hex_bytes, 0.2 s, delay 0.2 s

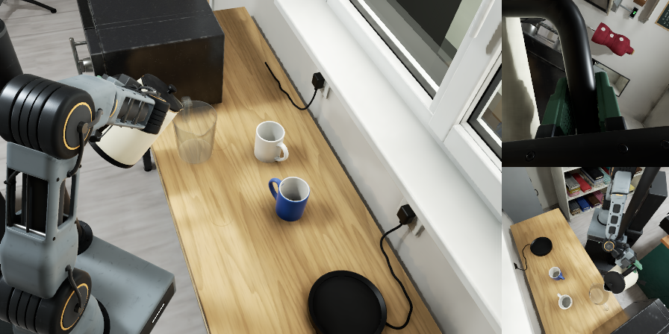R -280 755 826, -66 31 68, -59 -78 -21, 23. Camera 1053, 6 77 63, 100 -7 0

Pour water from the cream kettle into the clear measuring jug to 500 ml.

7FC7FE80B7FF80D802FFF
